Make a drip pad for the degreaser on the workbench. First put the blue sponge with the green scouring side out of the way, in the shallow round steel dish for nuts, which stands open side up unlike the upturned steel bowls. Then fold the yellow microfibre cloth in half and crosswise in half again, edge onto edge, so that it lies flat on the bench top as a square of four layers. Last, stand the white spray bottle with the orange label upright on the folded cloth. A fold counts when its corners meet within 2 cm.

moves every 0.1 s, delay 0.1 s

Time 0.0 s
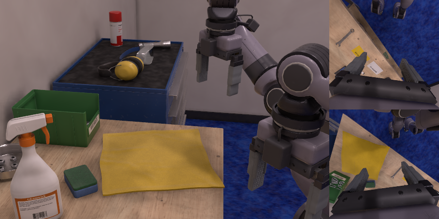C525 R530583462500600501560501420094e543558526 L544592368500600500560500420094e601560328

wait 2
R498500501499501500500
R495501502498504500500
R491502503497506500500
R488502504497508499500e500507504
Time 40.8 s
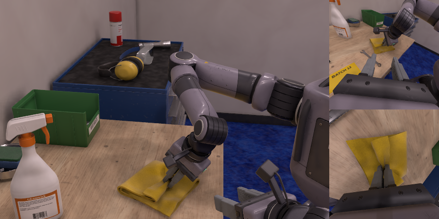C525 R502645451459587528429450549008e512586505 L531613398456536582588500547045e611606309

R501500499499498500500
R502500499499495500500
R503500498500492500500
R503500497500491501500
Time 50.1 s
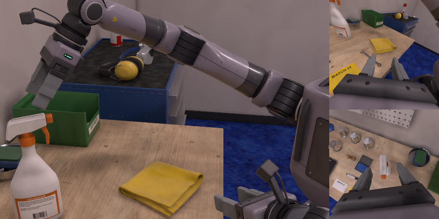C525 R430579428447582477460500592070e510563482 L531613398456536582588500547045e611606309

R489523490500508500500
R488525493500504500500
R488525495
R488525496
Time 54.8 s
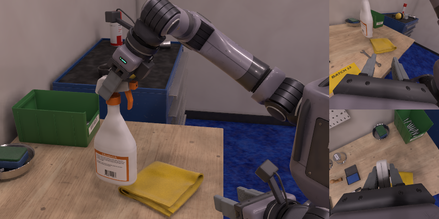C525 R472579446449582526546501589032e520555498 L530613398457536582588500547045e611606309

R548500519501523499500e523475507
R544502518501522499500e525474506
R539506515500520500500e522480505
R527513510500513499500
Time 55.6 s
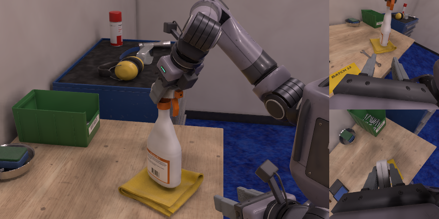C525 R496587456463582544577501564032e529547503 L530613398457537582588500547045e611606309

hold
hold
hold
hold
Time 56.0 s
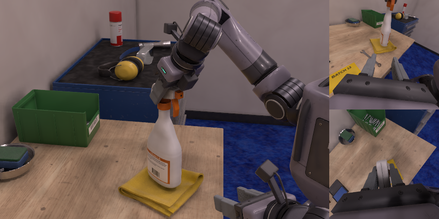C525 R496587456463582544577500564032e529547503 L531613398457536582588500547045e611606309

R500498499
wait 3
R501498499
R501501499
R501503499e495506501
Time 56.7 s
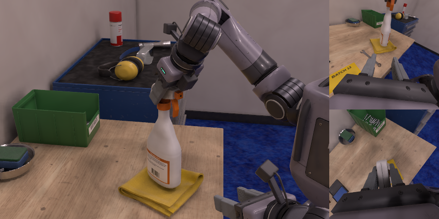C525 R496587456463582544577500564032e529547502 L531613398456536582588500547045e611606309

R501503500
R501503500
R501503500
R501503500
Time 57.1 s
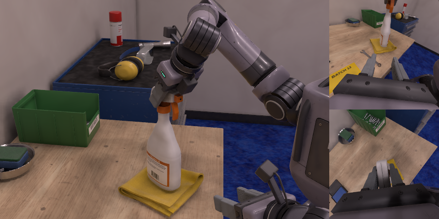C525 R496590456463582544577500564032e527549503 L531613398457536582588500547045e611606309

R501503500
R501503499
R501504499
R501504499
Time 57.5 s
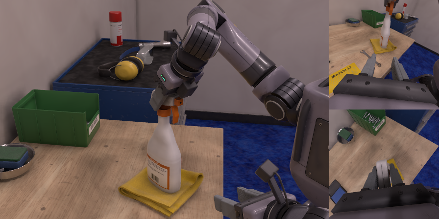C525 R496592456463582544577501564032e527550503 L531613398456536582588500547045e611606309

R501505500
R500497500
hold
hold
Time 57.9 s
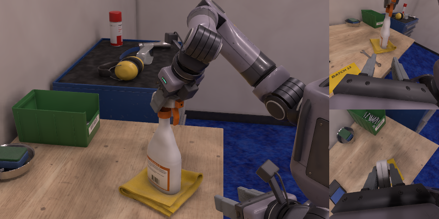C525 R496592456463582544577501564032e527550503 L531613398456536582588500547045e611606309

hold
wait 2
R500500500
R500502501501500499540
R500502500501500499540
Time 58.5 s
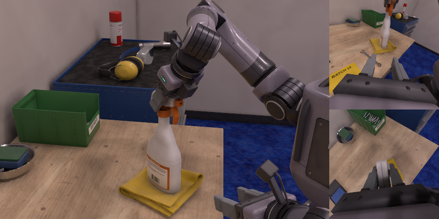C525 R496592456463582544577500564032e526550503 L531613398456536582588500547045e611606309

R500501500500500500540
R501501500500500500540
R500501500500500500540
R500500500500500499518
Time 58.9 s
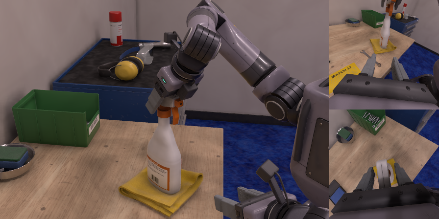C525 R496592456463582544577500564072e526550503 L531613398456536582588500547045e611606309

R501498500
R504488496
R507477492e509483490
R510468488e516474486
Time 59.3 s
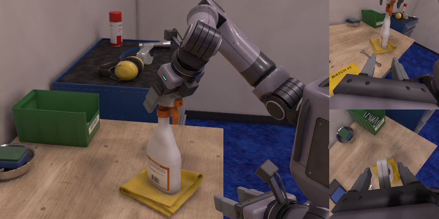C525 R497588454464582544577499564075e528547501 L531613398457536582588500547045e611606309

R511463486e521471483
R512461485e524471481
R512461486e526472481
R511465487e526476482
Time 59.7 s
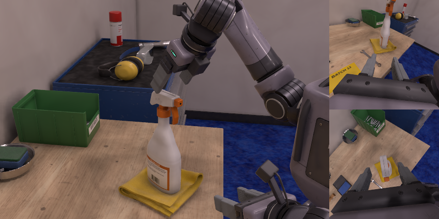C525 R502572448464582544577499564075e538535494 L531613398457536582588500547045e611606309

R508473489e521482484
R503485493e512490490
hold
hold
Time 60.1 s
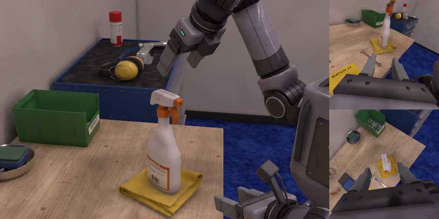C525 R504564445464582544577499563075e544530489 L531613398456536582588500547045e611606309

R500500500
hold
hold
hold
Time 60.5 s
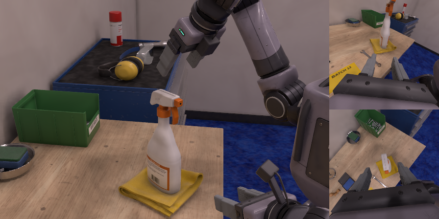C525 R504564445464582544577500564075e544530489 L531613398456536582588500547045e611606309

hold
hold
hold
hold
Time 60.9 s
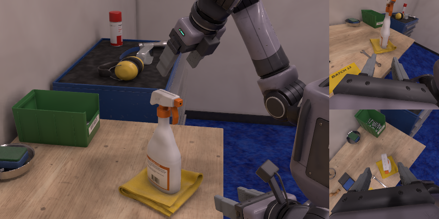C525 R504564445464582544577500564075e544530489 L531613398456536582588500547045e611606309

hold
hold
hold
hold
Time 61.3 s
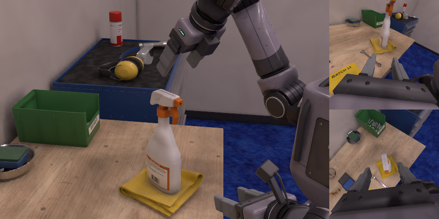C525 R504564445464582544577500564075e544530489 L531613398456536582588500547045e611606309

done
